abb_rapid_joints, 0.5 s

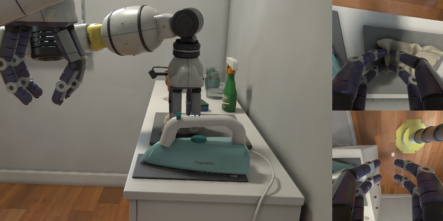R joints 114 27 -81 118 -62 96 125, 451 -88 1020, 0 0 -100, -86 51 0, 44, tips 29 -35 235, 29 35 235, -29 35 235, -29 -34 234. L joints 90 -3 -75 45 -105 101 110, 884 2 838, 3 5 -100, 43 90 6, 6, tips 30 17 233, 29 -14 232, -29 -15 232, -29 15 232. Torso joints 477. Camera 331 -857 1201, 47 83 -29, 87 -49 2
T_ROB_R: MoveAbsJ [114.0,27.0,-81.4,118.1,-62.4,96.4,125.0], vmax, fine, tool0;
T_ROB_R: g_MoveTo 44.4;
T_ROB_R: Set_thumb [29.4,-35.1,234.7];
T_ROB_R: Set_index [29.5,34.9,234.6];
T_ROB_R: Set_middle [-29.5,35.0,234.8];
T_ROB_R: Set_ring [-29.5,-34.5,234.4];
T_ROB_L: MoveAbsJ [89.7,-2.7,-74.5,45.0,-104.9,101.5,110.2], vmax, fine, tool0;
T_ROB_L: g_MoveTo 6.3;
T_ROB_L: Set_thumb [29.7,17.5,232.8];
T_ROB_L: Set_index [29.5,-14.4,231.8];
T_ROB_L: Set_middle [-29.5,-15.0,231.6];
T_ROB_L: Set_ring [-29.5,14.8,231.7];
Set_torso [476.8];

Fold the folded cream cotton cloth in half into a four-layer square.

T_ROB_R: g_MoveTo 44.6;
T_ROB_R: Set_thumb [29.4,-35.2,234.7];
T_ROB_R: Set_index [29.5,34.5,234.8];
T_ROB_R: Set_middle [-29.5,35.5,234.6];
T_ROB_R: Set_ring [-29.5,-34.4,234.5];
T_ROB_L: MoveAbsJ [89.8,-2.4,-74.5,44.8,-104.9,101.5,109.8], vmax, fine, tool0;
T_ROB_L: g_MoveTo 0.0;
T_ROB_L: Set_thumb [29.7,13.4,232.1];
T_ROB_L: Set_index [29.5,-10.4,230.8];
T_ROB_L: Set_middle [-29.5,-10.4,231.2];
T_ROB_L: Set_ring [-29.5,11.3,231.1];
